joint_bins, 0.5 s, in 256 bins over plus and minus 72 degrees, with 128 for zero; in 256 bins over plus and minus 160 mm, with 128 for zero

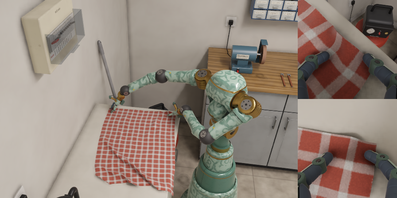R joints 71 66 -95 44 -81 32 -84, 441 -571 910, 49 -26 -83, -47 -88 0, 33, tips 0 -21 97, 0 23 97. L joints 46 -17 -99 89 27 -48 114, 146 -314 909, 0 -77 -64, -100 0 0, 35, tips 0 22 96, 0 -24 97. Torso joints 437. Camera 1179 923 2169, -46 -67 -58, -82 57 -1

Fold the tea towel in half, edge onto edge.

128 128 128 128 128 128 128 28 128 132 128 128 126 128 128 128 128 128 128 128 128 82 128 125 128 128 125 128 128
